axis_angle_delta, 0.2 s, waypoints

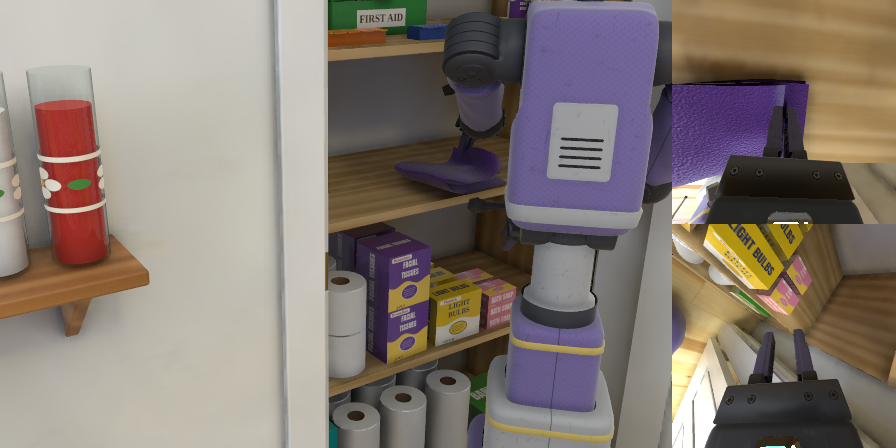R 361 82 787, 59 25 -77, 78 9 62, 21. L 507 189 945, 32 27 -91, 67 -75 1, 4. Camera -1143 120 1357, 92 20 -34, 22 -98 0

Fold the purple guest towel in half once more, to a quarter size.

right position: 0.0 0.0 0.0; rotation: -0.55 0.66 0.51 0.3
left position: 0.4 -0.3 -2.0; rotation: 0.22 0.93 0.30 5.1; gripper: 0.0
